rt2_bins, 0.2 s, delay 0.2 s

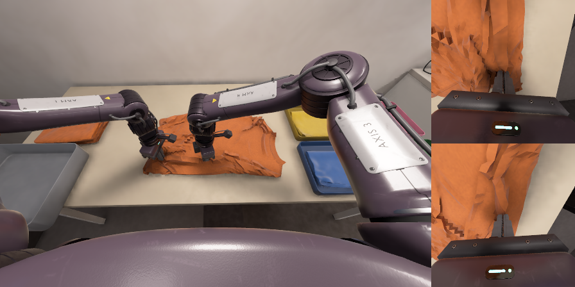R 456 33 67, -1 2 -100, -96 -28 0, 2. L 461 229 67, -2 0 -100, -98 22 2, 2. Base. Head 0 55. Camera 126 -12 648, 57 1 -82, 0 -100 -1

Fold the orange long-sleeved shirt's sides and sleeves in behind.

0 137 127 127 133 136 110 255 138 128 127 130 140 143 255 128 128 128 128 128
